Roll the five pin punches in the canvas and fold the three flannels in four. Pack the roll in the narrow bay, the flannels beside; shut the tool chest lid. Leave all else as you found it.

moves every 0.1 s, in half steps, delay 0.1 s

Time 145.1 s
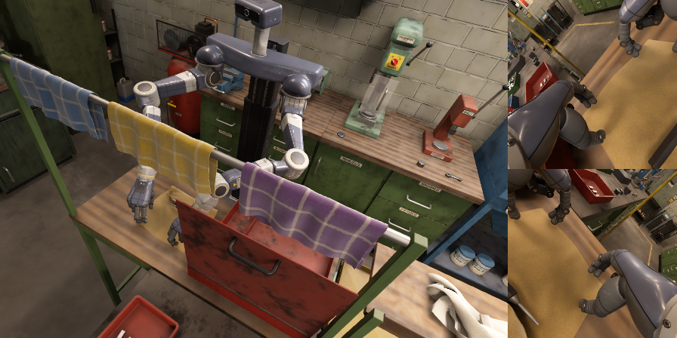C541 R432713408500600498486498401052t515513625i523580625m506580625r490540566l478540559e412648509 L469714386498600498575503567051t514486624i524420625m506420625r490460566l479461560e561658437

R500506504 L502506502
R500506502 L502506502
R500504502
L500502502
Lt501501500
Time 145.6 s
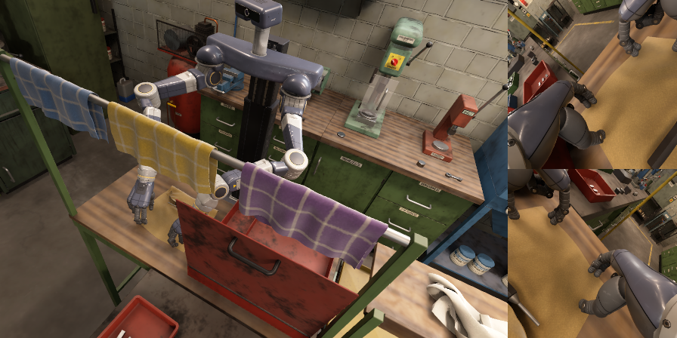C541 R432715408500600498486498401052t515513624i523580625m506580625r490540566l478540559e412649509 L469715386498600498575503567051t514486624i524420625m506420625r490460566l479461560e561659438

hold
hold
R502504504t500503500i500499500m500499500 L502502504t501496500i500502500m500502499
R502504506t501509499i500496500m500496500r500500498l500500499 L504500506t501487499i499506500m500506499r500499498l500499498
R500504508t501516498i500493500m500493499r500500497l500500497e498496502 Lt502480497i499510499m500509498r500500497l501500497
R500504508t502516498i500493500m500493499r500500497l501500497 L504500504t501482497i499509499m500509498l501499497
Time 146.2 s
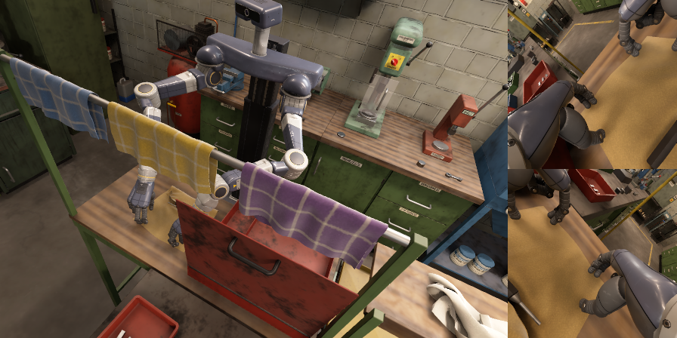C541 R432715409500600498486498401041t515520624i523576625m506576625r490540564l478540558e412648510 L470715386498600498575503567034t516475623i523426625m506426624r490460564l479461558e562659438

R500502506t501518497i499491499m500491498r500500497 L504500504t501486497i500509498m500509498r500500497l501499497
R502500506t501516496i499490498m500491498r500500497l501501498 L504498504t499507503i501500501m500500502r500500503l500500502
R502500508t501513496i499490498m500491498r500500497l500500498 L504498506t499509503m500497502r500500503
R502500508t501509498i500492499m500493499r500500497l500500498 L504496506t500501501i500501500m500500501r500500501l500501501
R502498506t500505499i500495499m500495499r500500497l500500498 L504500506t501488497i499508498m500507498r500500497l500500498
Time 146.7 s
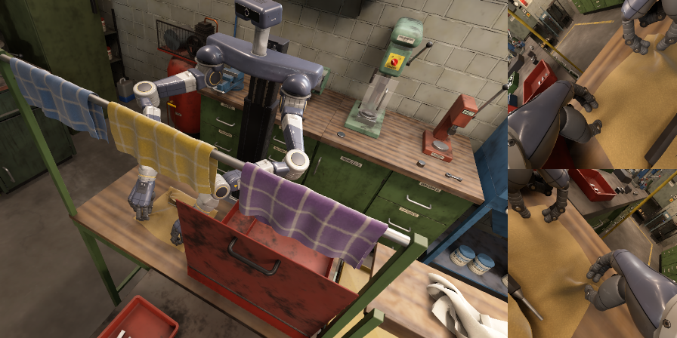C541 R432715410500600498486498401007t517542619i522563623m506564622r490540560l479540554e411648511 L471715387498600498575503567027t515471623i524430625m506429625r490460565l479461559e563659438

R502498506t500504500i500495500m500495500l500501498 L504500506t501486496i499508498m500508498
R502498506t500504499i500495499m500495500r500501498l500501498 L504498506t501487496i499507499m500507498r500500497l501499497
R500498508t500504499 L506498506t499508503i501497502m500499502r500500503l500500503e502494498
R500498508t500505499i500496499m499496499l500501499 L506498506t498509504i501498502m500500502
R502498506i499495499m499496499r499501499 Lt499507504i501501501m500501502
